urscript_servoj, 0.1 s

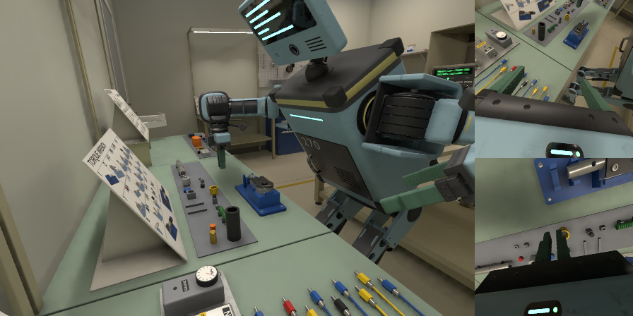R joints 121 42 -83 123 -87 96 -96, 419 -154 100, 0 -1 -100, 3 100 -1, 11. L joints 135 127 -88 128 140 -78 -64, 274 406 195, 34 -75 -58, -91 -41 0, 110. Torso joints 329. Base. Camera 631 651 368, -31 -91 -28, -94 34 -6
servoj([2.1109, 0.7261, -1.4414, 2.1537, -1.5242, 1.6836, -1.6789]) # right
rq_move(229) # right
servoj([2.3506, 2.2136, -1.5397, 2.2321, 2.4490, -1.3654, -1.1166]) # left
rq_move(0) # left
set_torso([0.329])
set_base([0.000, 0.000, 0.0000])

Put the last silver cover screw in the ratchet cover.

servoj([2.1106, 0.7776, -1.4478, 2.1367, -1.5302, 1.6773, -1.5995]) # right
rq_move(220) # right
servoj([2.3521, 2.2123, -1.5330, 2.2317, 2.4525, -1.3683, -1.1120]) # left
set_torso([0.327])
